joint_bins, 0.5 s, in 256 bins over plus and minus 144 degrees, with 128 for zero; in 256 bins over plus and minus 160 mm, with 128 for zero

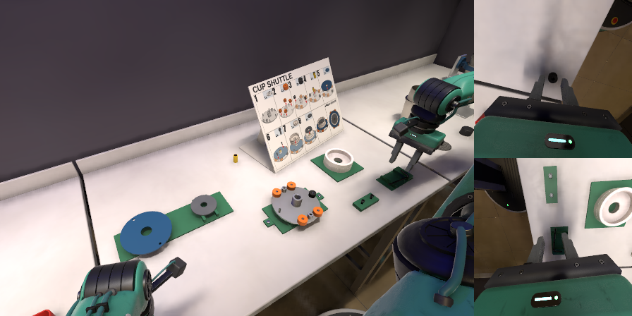R joints 84 56 -90 141 -96 90 -14, 360 -201 980, 0 0 -100, 98 17 0, 36. L joints 60 108 -89 124 82 -62 -63, 297 556 891, 0 -1 -100, -98 -17 0, 34. Torso joints 661. Base. Camera 78 487 1471, 68 -36 -64, -47 -88 0

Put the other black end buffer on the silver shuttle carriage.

128 128 128 128 128 128 128 84 128 128 128 128 128 129 128 79 128 128 128 128
